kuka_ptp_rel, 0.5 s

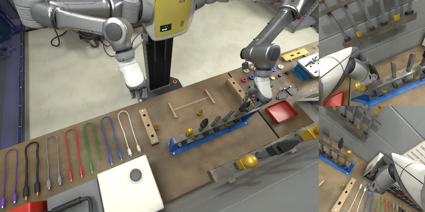R joints 95 99 -81 139 76 -67 68, 537 -330 1203, 0 0 -100, 100 -1 0, 20, tips 14 25 134, 16 77 135, 7 47 80, -11 43 71. L joints 93 59 -96 111 55 -49 97, 714 108 1086, 3 -27 -96, -100 -2 -2, 2, tips 16 -35 134, 18 -60 135, 7 -48 68, -11 -47 60. Torso joints 762. Base. Camera 879 -390 1727, -44 18 -88, 38 92 0

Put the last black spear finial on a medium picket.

R: PTP_REL {A1 -0.14, A2 -0.05, A3 -0.08, A4 0.02, A5 -0.21, A6 0.10, A7 0.09}
R: GRIP(19.9)
L: PTP_REL {A1 -0.24, A2 -0.37, A3 -1.27, A4 -0.24, A5 -1.41, A6 0.95, A7 1.18}
L: GRIP(0.1)
L: SET_thumb({thumb_x 0.0, thumb_y -0.1, thumb_z 0.0})
SET_torso({t1 1.1})
